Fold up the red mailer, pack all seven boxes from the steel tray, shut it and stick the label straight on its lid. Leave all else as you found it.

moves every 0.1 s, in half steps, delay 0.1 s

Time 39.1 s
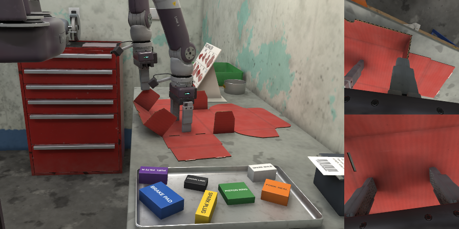C519 R509589484501600501467500594094e481472462 L478568515507600500468502595000e461442513

L613500532
L631484537e480552514
L637482559509500512500
L626474581520498505500
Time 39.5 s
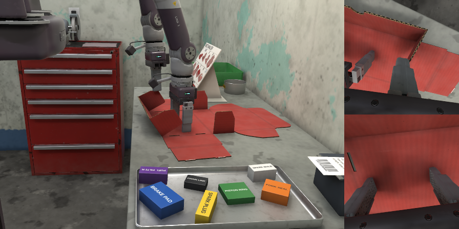C519 R509589484500600500467500594094e481472462 L491569514504600493470508595000e463445514

L612480562516498493500
L596494534507500488500
L596498529504500484500
L596502529504500484500
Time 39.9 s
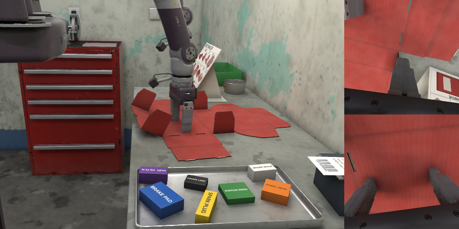C519 R509589484500600500467500594094e480472462 L515565527508600503469500595000e465453518

L594512528505500487500
L589526525505500487500
L564552518503500490500
L536574509502500492500e513596505
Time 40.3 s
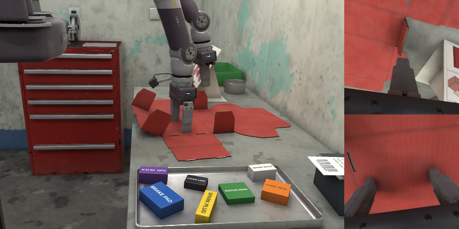C519 R509589484500600500467500594094e480472462 L535569533516599506469500595000e469469520

L517574503e509578500
L504558500e500562500
L498532499e498534499
Le500512500
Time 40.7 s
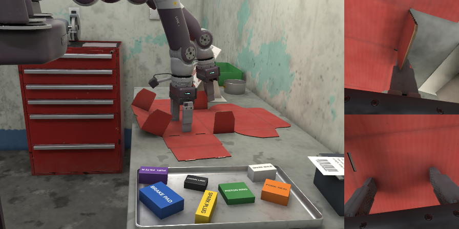C519 R509589484500600500467500594094e480472462 L538583535518598506469500595000e471486521

Le500508500
Le500506500
L495508497e500506500
Le494518499
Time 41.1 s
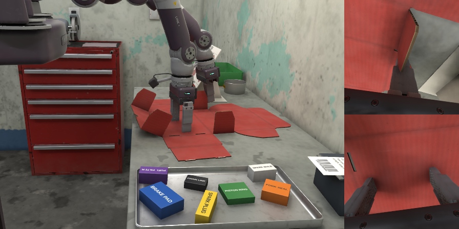C519 R509589484500600500467500594094e480472462 L538583535519598506469500595000e471487521

Le494518499
Le494518499
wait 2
R497494498 L511506493499510502500
R496480502500502500500 L527506490499518502500
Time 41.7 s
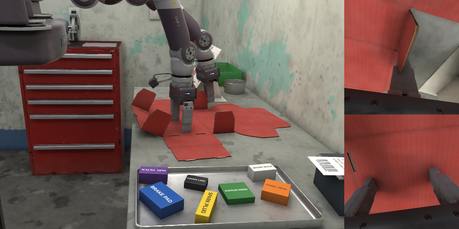C519 R509589484500600500467500594094e480472462 L538583534519598506469500595000e471487521

R495480529500510500500 L520498493501514498500
R490492550500518500500
R489506535500514500500 L497496498
R495514513
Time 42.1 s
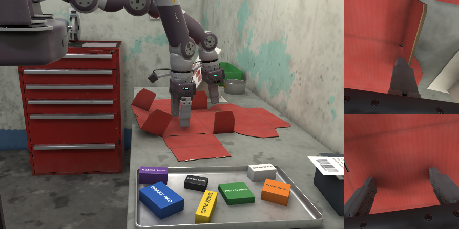C519 R508586490500600500474500596094e478471465 L542584533519598504477500597000e470495520

R499520502
R501518498
hold
R498512496
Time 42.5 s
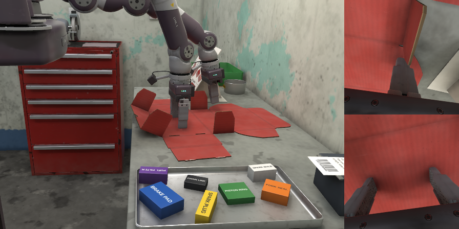C519 R507589492500600500476500597093e478474466 L542584533519598504477500597000e470495520

hold
hold
L486492497500500504500
L472484493498500508500
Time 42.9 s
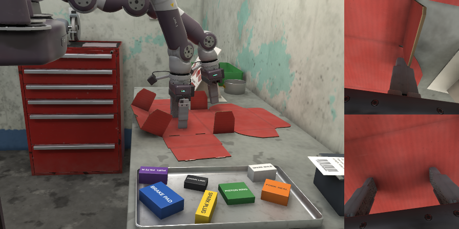C519 R507589492500600500476500597093e478474466 L542584533519598504477500597000e470495520

L468470491498500508500
L469460494500500509500
L463456493
L450460487500498504500
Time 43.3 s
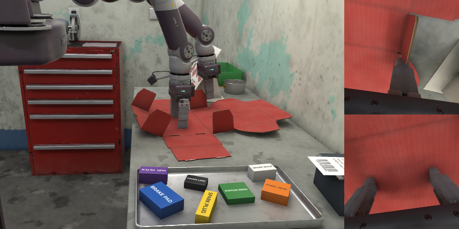C519 R507589492500600500476500597093e478474466 L537578532514599504477500597000e471483520

L437468485500498500500
L429476483501500494500
L421488481501500494500
L420500482500498496500
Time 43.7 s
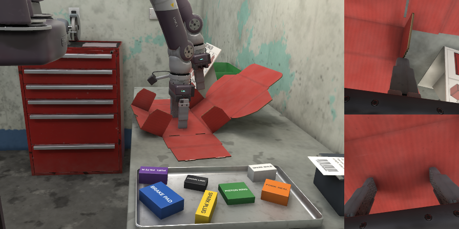C519 R507589492500600500476500597093e478474466 L526569529518598505477500597000e468462519

L433514485
L448520486
L458522490
L466520492
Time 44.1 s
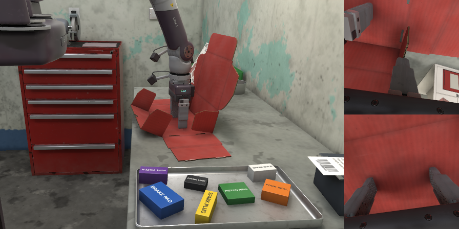C519 R507589492500600500476500597093e478474466 L512570526521598505476500597000e465454517

L473516494
L478512494
L487508495
hold
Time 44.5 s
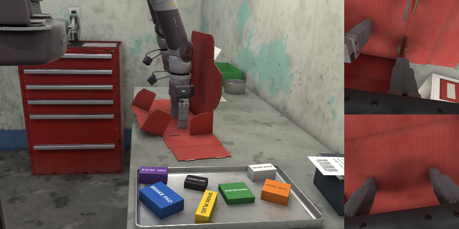C519 R507589492500600500476500597093e478474466 L506573525521598505476500597000e465453517

hold
R498492496 L497506498
R497468494
R495438485
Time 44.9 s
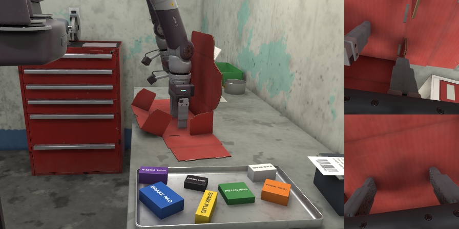C519 R507587492500600500476500597094e478473466 L506573524521598505476500597000e465453517

R486424471500500500460
R477426455500500500460
R470436444500500500460
R464444438499500502460
